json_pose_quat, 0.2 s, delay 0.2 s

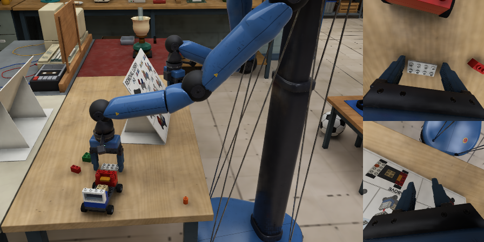R 295 -240 119, 0 2 -100, -39 92 1, 38. L 604 81 15, -1 -1 -100, 94 -33 0, 80. Base. Camera 579 1067 737, -21 -85 -49, -97 23 1
{"right": {"position": [0.295, -0.240, 0.119], "rotation": [0.003, -0.199, 0.980, 0.007], "gripper": 0.038}, "left": {"position": [0.604, 0.081, 0.015], "rotation": [0.000, 0.815, 0.579, -0.005], "gripper": 0.080}, "base": [0.000, 0.000, 0.000]}

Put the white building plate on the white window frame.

{"left": {"rotation": [0.000, 0.817, 0.577, -0.005], "gripper": 0.040}}
